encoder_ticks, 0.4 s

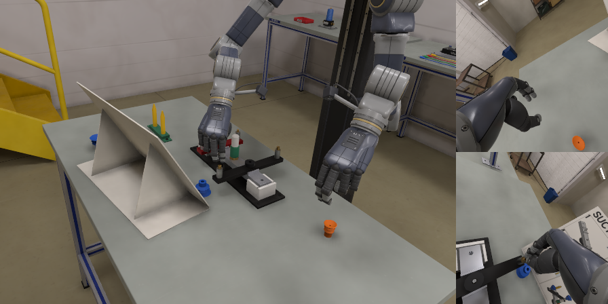R joints 12 38 -70 79 27 -57 14, 485 75 124, -1 0 -100, 72 69 -1, 0, tips 15 43 123, 23 49 125, 6 49 124, -10 40 65, -21 39 58. L joints 73 12 -39 109 18 -82 -14, 420 401 192, 0 0 -100, -97 -25 0, 37, tips 15 -21 124, 24 -73 125, 6 -73 125, -10 -40 66, -21 -39 60. Torso joints 769. Base. Camera 962 792 635, -50 -71 -50, -83 55 5
2186,2479,1255,2947,2357,1395,2204,0,15,43,123,23,49,125,6,49,124,-10,40,65,-21,39,58,2878,2182,1605,3285,2254,1119,1883,37,15,-21,124,24,-73,125,6,-73,125,-10,-40,66,-21,-39,60,769,0,0,2048

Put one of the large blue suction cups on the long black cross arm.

2185,2475,1254,2937,2355,1406,2201,0,18,69,110,20,36,119,5,37,117,-10,40,61,-20,40,55,2877,2182,1605,3285,2254,1119,1883,37,15,-21,124,24,-74,126,6,-72,125,-10,-40,65,-21,-39,60,769,0,0,2048
